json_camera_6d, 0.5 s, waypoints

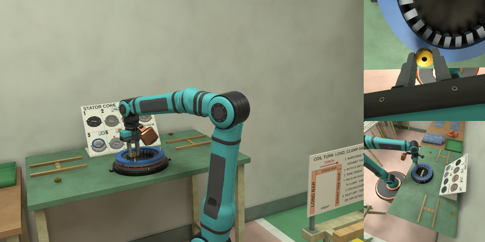R -228 155 1660, 4 97 24, 81 -17 56, 27. Base. Camera 641, -5 -97 -24
{"arm": {"position": [-0.228, 0.155, 1.660], "rotation": [-0.582, -0.173, 0.795, 0.812, -0.175, 0.557], "gripper": 0.027}, "base": [0.000, 0.000, 0.000]}

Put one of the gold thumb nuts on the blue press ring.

{"arm": {"position": [-0.224, 0.159, 1.658], "rotation": [-0.612, -0.161, 0.774, 0.789, -0.184, 0.586], "gripper": 0.000}, "base": [0.000, 0.000, 0.000]}
